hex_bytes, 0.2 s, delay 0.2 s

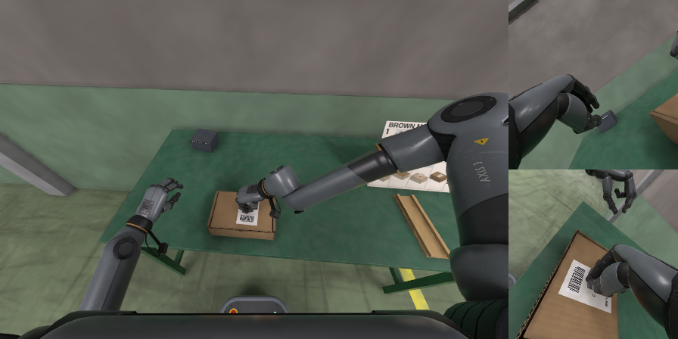R -23 572 303, 0 100 0, -97 0 25, 0, tips 16 43 123, 24 51 124, 6 48 123, -14 43 56. L -267 494 332, 19 61 77, -16 79 -59, 13, tips 17 -32 123, 25 -61 124, 6 -62 124, -13 -40 67. Base. Head 0 49. Camera 667, 0 75 66, 100 0 0

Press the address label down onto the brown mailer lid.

80E7FF801800800800FFC800800800800800800800800800800800800800800800800800800DED800800800800800800800800800800800800800800800800800
